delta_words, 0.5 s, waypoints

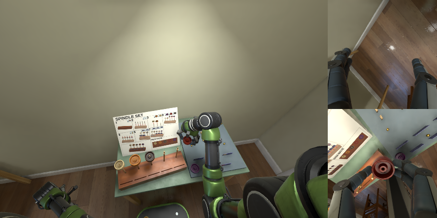R 133 671 357, 1 100 0, 91 -1 -41, 41, tips 0 -29 145, 12 29 146, -12 29 146. L -594 976 124, -33 91 25, 67 42 -61, 126, tips 0 75 145, 12 -74 147, -12 -74 147. Base. Head -9 49. Camera 1716, 0 75 66, 100 0 0

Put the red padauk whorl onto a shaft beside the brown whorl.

R left 99 up 6 near 57 ccw 2 tipleft 1 close 15t500510498i500491498m500491498 L right 0 B500500500
